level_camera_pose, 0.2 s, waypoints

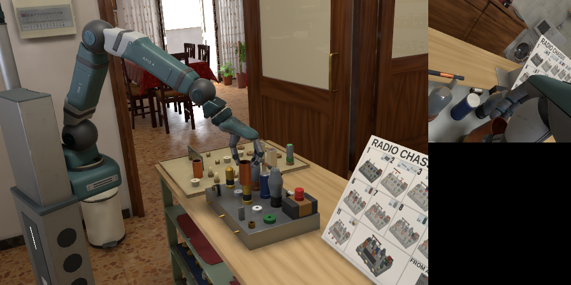R 59 423 1066, -1 100 -2, 94 1 -33, 25, tips 14 24 124, 22 61 125, 4 68 125. Base. Camera 1422, -3 32 95, 100 8 0
R515606516499600498594501467025t500500500i500500500m500500500 B500500500

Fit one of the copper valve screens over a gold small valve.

R515607516499600498594501467010t501515497i499492497m500493498
